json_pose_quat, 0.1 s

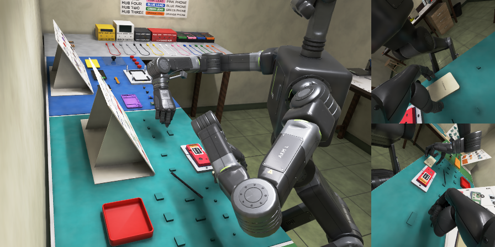R 446 -52 60, 0 -1 -100, -50 87 -1, 0, tips 21 44 80, 18 47 124, 6 44 75, -10 40 66, -23 38 60. L 197 174 27, 0 0 -100, 87 50 0, 68, tips 15 -5 124, 24 -88 126, 6 -88 126, -10 -40 66, -21 -39 60. Base. Camera 306 993 634, 6 -88 -47, -99 -13 12
{"right": {"position": [0.446, -0.052, 0.060], "rotation": [0.000, 0.257, -0.966, 0.005], "gripper": 0.000, "thumb": [0.021, 0.044, 0.080], "index": [0.018, 0.047, 0.124], "middle": [0.006, 0.044, 0.075], "ring": [-0.010, 0.040, 0.066], "little": [-0.023, 0.038, 0.060]}, "left": {"position": [0.197, 0.174, 0.027], "rotation": [0.000, -0.502, -0.865, 0.001], "gripper": 0.068, "thumb": [0.015, -0.005, 0.124], "index": [0.024, -0.088, 0.126], "middle": [0.006, -0.088, 0.126], "ring": [-0.010, -0.040, 0.066], "little": [-0.021, -0.039, 0.060]}, "base": [0.000, 0.000, 0.000]}

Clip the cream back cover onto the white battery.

{"right": {"position": [0.446, -0.053, 0.060], "thumb": [0.021, 0.045, 0.080], "index": [0.018, 0.048, 0.125], "middle": [0.006, 0.043, 0.075], "ring": [-0.010, 0.040, 0.067]}, "left": {"position": [0.197, 0.174, 0.020], "middle": [0.006, -0.088, 0.125]}, "base": [0.000, 0.000, 0.001]}
